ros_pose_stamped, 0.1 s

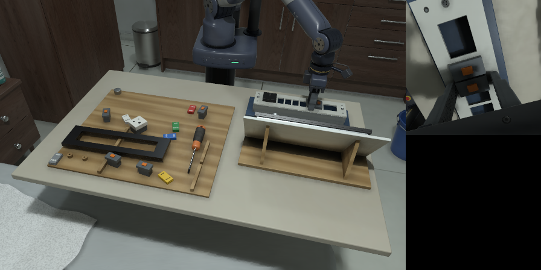R 485 374 64, 1 0 -100, 99 -11 1, 53. Base. Camera 1483 125 715, -76 -10 -64, -14 99 0
pose: {position: {x: 0.4849, y: 0.3735, z: 0.0643}, orientation: {x: 0.745, y: 0.667, z: 0.003, w: 0.003}}
gripper: {position: 0.0527}
base: {forward: 0.0000, left: 0.0000, turn_left: 0.000}

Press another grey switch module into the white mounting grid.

pose: {position: {x: 0.4845, y: 0.3732, z: 0.0633}, orientation: {x: 0.745, y: 0.668, z: 0.004, w: 0.003}}
gripper: {position: 0.0578}
base: {forward: -0.0001, left: -0.0001, turn_left: 0.000}
